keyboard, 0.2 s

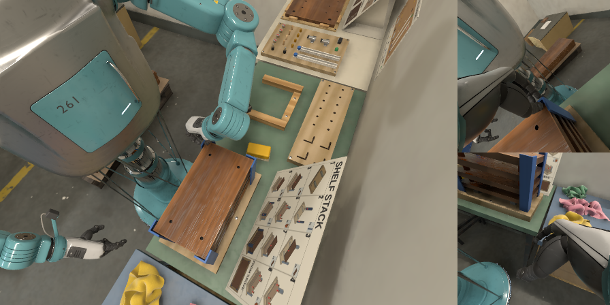R -422 754 98, 11 87 49, 87 15 -48, 49, tips 15 4 124, 15 92 126, 6 43 72. L -118 615 355, -4 100 1, 87 4 -48, 8, tips 15 -35 124, 21 -58 125, 3 -58 126. Base. Camera 808, -6 89 45, 100 6 0

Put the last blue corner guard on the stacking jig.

R> x1 L> z3 thumb 0 2 0
